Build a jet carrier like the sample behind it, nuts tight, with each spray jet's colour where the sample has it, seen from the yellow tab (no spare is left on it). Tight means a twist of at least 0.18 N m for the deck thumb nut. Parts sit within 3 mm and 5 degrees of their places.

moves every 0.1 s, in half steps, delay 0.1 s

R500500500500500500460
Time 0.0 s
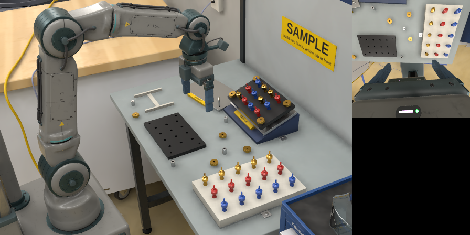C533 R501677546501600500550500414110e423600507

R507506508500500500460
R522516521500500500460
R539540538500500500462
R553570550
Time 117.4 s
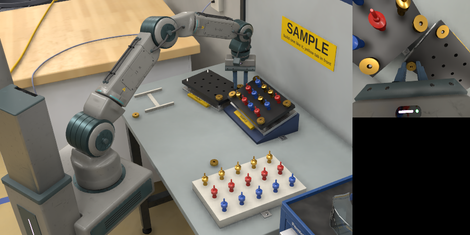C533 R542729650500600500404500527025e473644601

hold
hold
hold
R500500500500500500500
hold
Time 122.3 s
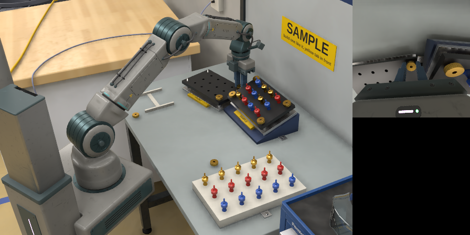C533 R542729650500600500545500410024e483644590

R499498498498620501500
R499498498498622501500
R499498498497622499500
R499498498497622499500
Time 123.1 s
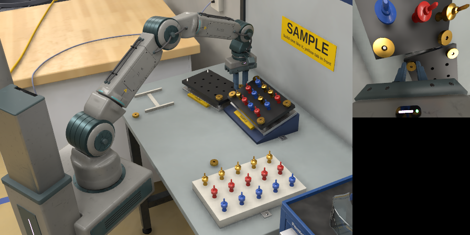C533 R542730650500600500404500472024e476644599

R500500500500622500500
R500500500498614501500
R500500500498572501500
R500500500500528500500
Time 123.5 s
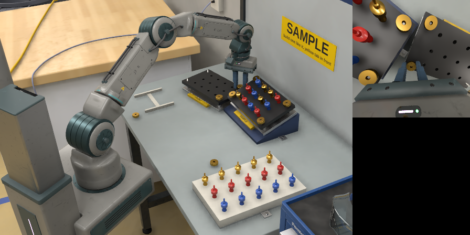C533 R542730650500600500414500552024e472645603

hold
hold
R500500500500452500510
R500500500500402500508e517492478
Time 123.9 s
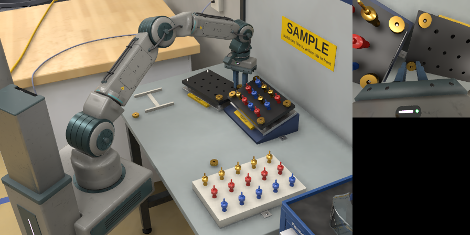C533 R542730650500600500416500554029e472645603

R502498499502380499500
R502498499502378499500
R500500500500378500500
R498500501500378500500
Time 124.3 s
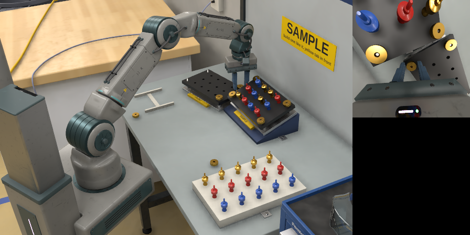C533 R542729650500600500404500472032e475644599

R500498500500378500500
R499498498500378500500
R500500500500378500500
R500500500501380502500
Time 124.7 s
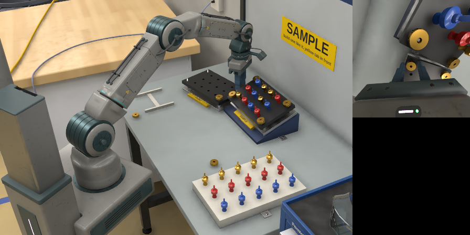C533 R542729650500600499461500408032e478643595

R500500500501380502500
R500500500500378500500
R500500500500378500500
R500500500500378500500
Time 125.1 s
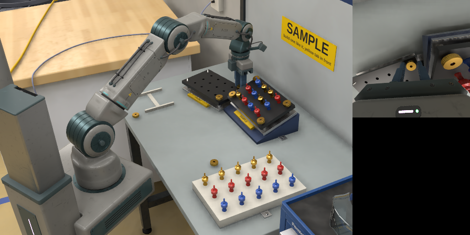C533 R542729650500600500535500406032e482644591

R500500500501378502500
R500500500501378502500e523508476
R502500499500380500500
R500500500500380500500
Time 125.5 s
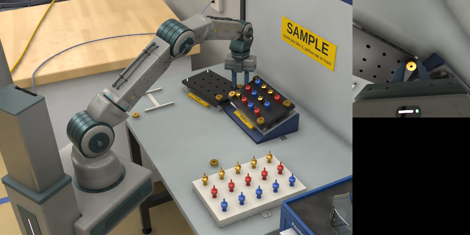C533 R542729650500600500598500478032e486645587

R498500501500378500500
R500500500500378500500
R502500499501378502500
R500500500501378502500
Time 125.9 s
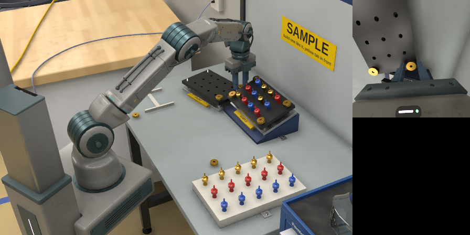C533 R542729650501600500580500561032e490646583

R500500500500380500500
R498500501500380500500e520514479
R498500501501378502500
R501500497501394502468
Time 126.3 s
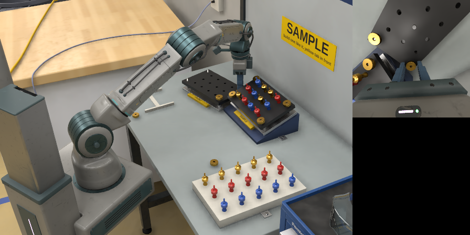C533 R542729651500600500505500600032e493649580

R500498500500476500500
R500500500500564500500
R500500500500612500500
R500500500499622498500
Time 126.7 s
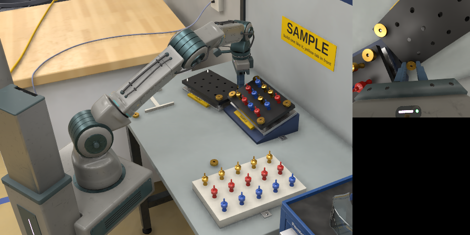C533 R542729650500600500504500600025e495650579

R500500500499624498500
R500500500499622498500
R500500500500622500500
R500500500500622500500
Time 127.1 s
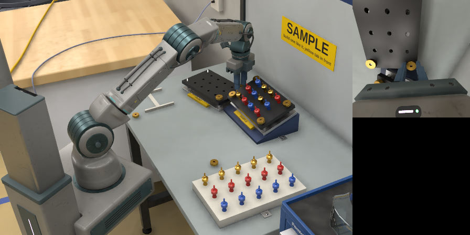C533 R542729650500600500580500560025e491647582

R500500500499622498500
R500500500499622498500
R500500500500622500500
R500500500500622500500e487498516
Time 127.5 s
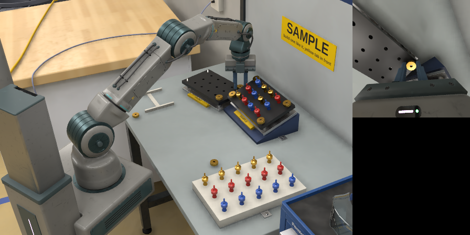C533 R542729650500600500597500477025e487644586

R501500502500622500500
R501500502498622501500
R500502500498622501500
R502502499499620498500
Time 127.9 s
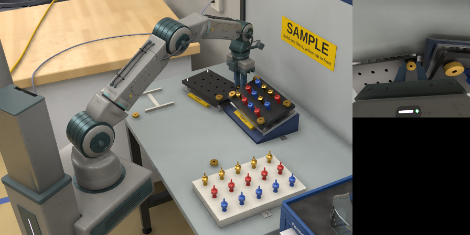C533 R542729650499600500544500410025e483644590

R502502499499620498500
R502502499497622499500
R502502499498622501500
R502502499498622501500
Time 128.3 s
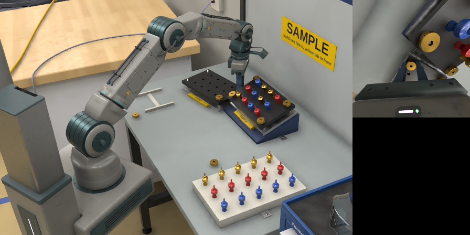C533 R542729650500600500460500408025e479644594

R500502500500622500500
R500502500497622499500
R500502500497622499500
R499502498498622501500
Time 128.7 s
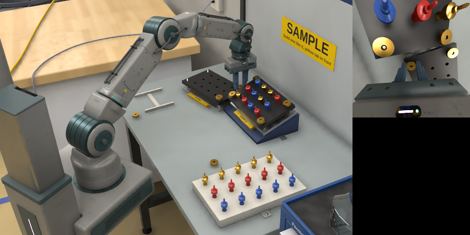C533 R542729650500600500404500473025e476644599

R499502498500622500500
R499502498498614501500
R499502498498572501500
R499502498498528501500
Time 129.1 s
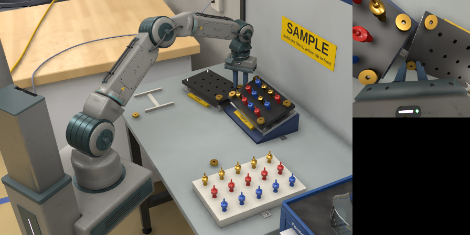C533 R542729650500600500415500552025e472645603

hold
R499502498500500500500
hold
hold
R499502498500452500510
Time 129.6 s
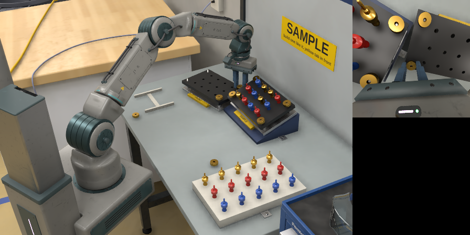C533 R542729650500600501417500556025e471646603

R499502498500402500507e520492479
R499502498500378500500
R500498500500378500500
R501498502500378500500
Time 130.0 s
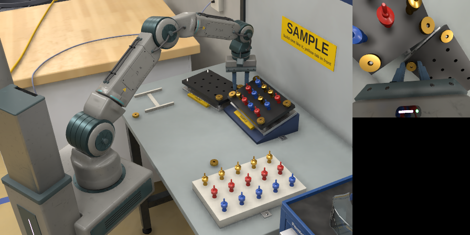C533 R542730649500600500400500494032e474644600

R501498502500378500500
R502500499502378499500
R500500500503378501500
R500500500501378502500
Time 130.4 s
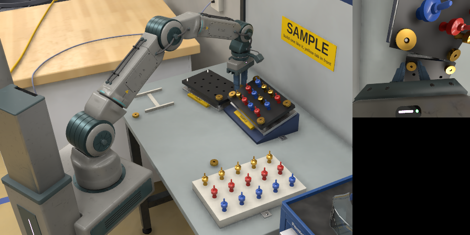C533 R542730650500600500433500426032e478644596

R500500500500378500500
R500500500500378500500
R499498498500378500500
R500500500500380500500
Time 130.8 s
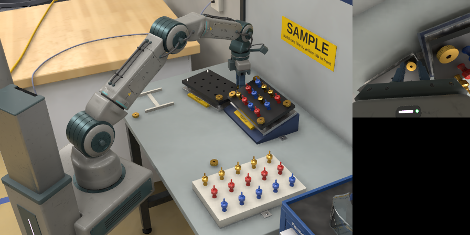C533 R542730650500600500514500401032e481644592

R500500500500380500500
R500500500500378500500e523506476
R500500500500378500500
R500500500501378502500
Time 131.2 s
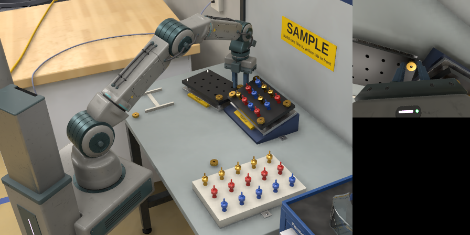C533 R542730650501600500590499457032e485644588

R500500500501378502500
R500500500500378500500
R500498500500380500500
R500500500500380500500
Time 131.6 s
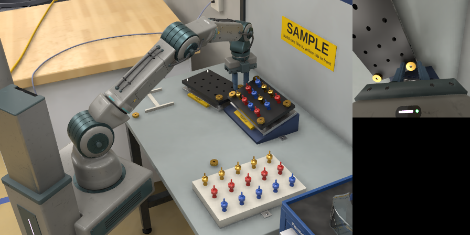C533 R542730650500600500591500542032e489646584

R500500500501378502500
R499500498501378502500
R500500500500378500500
R500500500502378499500
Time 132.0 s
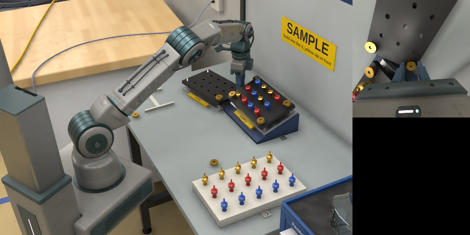C533 R542729650500600500526500596032e493648581

R500500500500394500468e518516482
R500500500500476500500
R500500500500564500500
R500500500500612500500
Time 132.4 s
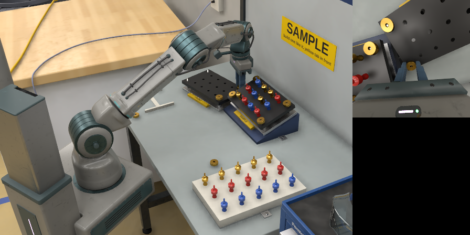C533 R542729650500600500484500599024e495650578

R500500500500624500500
R500500500499624498500
R500500500499622498500
R500500500499622498500
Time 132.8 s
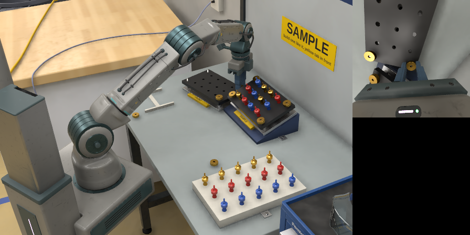C533 R542729650500600500565500576024e492647581

R500500500500622500500
R500500500500622500500
R500500500500622500500
R500500500500622500500
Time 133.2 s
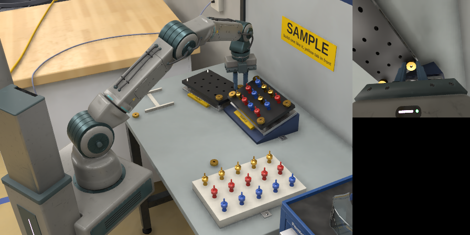C533 R542730650500600500600500498024e488645585

R500500500498620501500
R500500500498620501500
R500500500498622501500
R500500500499622498500e486496514
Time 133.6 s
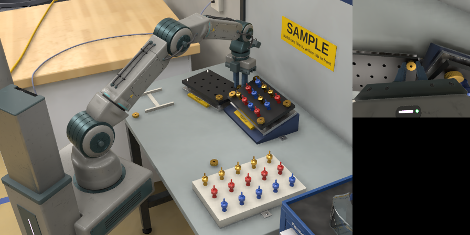C533 R542730650500600500563500422024e484644589

R500500500499622498500
R500500500500622500500
R500500500498622501500
R500500500498622501500
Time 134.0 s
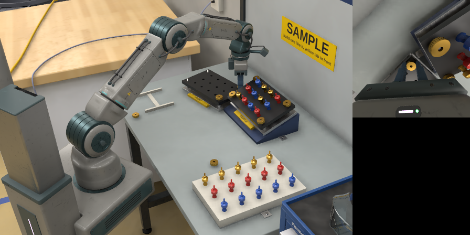C533 R542730650500600500480500402024e481643593

R500500500498622501500
R500500500498622501500
R500500500498622501500
R500500500497622499500
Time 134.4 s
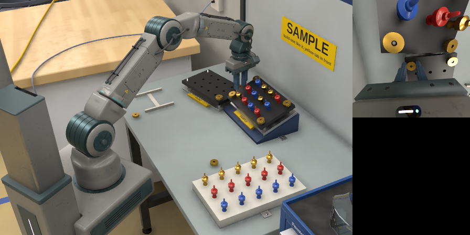C533 R542730650499600500412500453024e477644597

R500500500498620501500
R500500500498620501500
R500500500500614500500
R500500500500574500500
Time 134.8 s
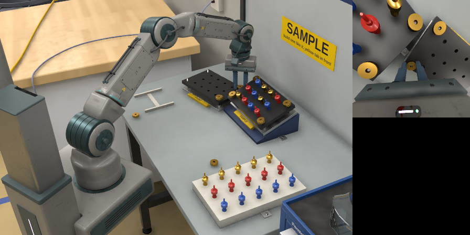C533 R542730650500600500407500536024e473645601

hold
R500500500500504500500
hold
R500500500500492500510
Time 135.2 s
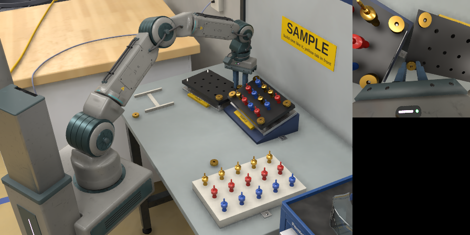C533 R542730650500600501417500556024e472645603

R500500500500452500508
R500500500500408500500
R499500498500386500500
R501500497500382500500
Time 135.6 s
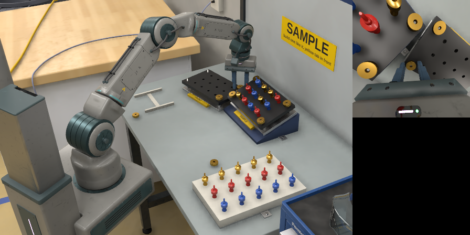C533 R542730650500600500404500526032e473645601

R500500500500380500500
R500500500502380499500
R500500500502380499500
R500498500500380500500
